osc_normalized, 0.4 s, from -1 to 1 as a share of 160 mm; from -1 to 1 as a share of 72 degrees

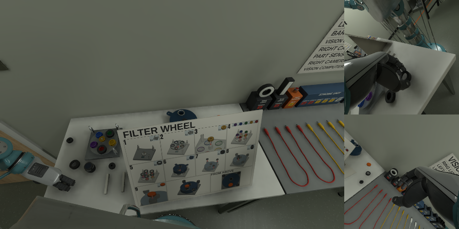R 471 -438 343, 0 0 -100, 92 39 0, 34, tips 15 22 124, 24 71 125, 6 71 125. L 195 425 25, 0 0 -100, 2 100 0, 27, tips 16 -27 124, 24 -69 125, 6 -68 125. Base. Head 10 52. Camera 122 14 619, 60 11 -79, 18 -98 0

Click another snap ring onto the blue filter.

[0.000, 0.000, 0.000, 0.000, 0.000, 0.000, 0.29, 0.000, 0.000, 0.000, 0.000, 0.000, 0.000, 0.000, 0.000, 0.000, 0.168, -0.028, 0.320, 0.001, -0.002, 0.120, 0.75, -0.008, 0.036, 0.016, -0.002, -0.009, 0.000, 0.001, -0.014, 0.005, 0.000, 0.000, 0.000, 0.000, 0.000]
